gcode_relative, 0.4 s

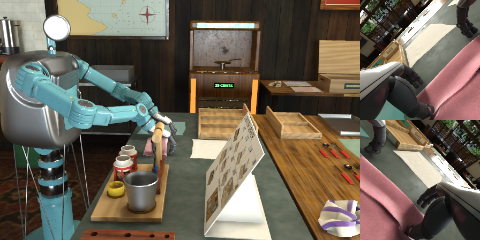R 597 -123 16, 4 0 -100, 99 11 4, 53, tips 15 12 124, 21 80 125, 4 80 125. L 588 69 17, 4 0 -100, -100 -1 -4, 53, tips 15 -12 125, 22 -80 125, 4 -80 125. Base. Camera 747 -1573 601, -5 96 -28, 100 5 1

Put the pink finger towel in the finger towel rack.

T1 G91 G1 X13.8 Y0.9 Z0.9 A0.0 B0.0 C0.0 S44.9
T1 M100 (thumb) 1.2 1.9 1.2
T2 G91 G1 X13.0 Y0.5 Z0.1 A0.0 B0.0 C0.0 S57.1
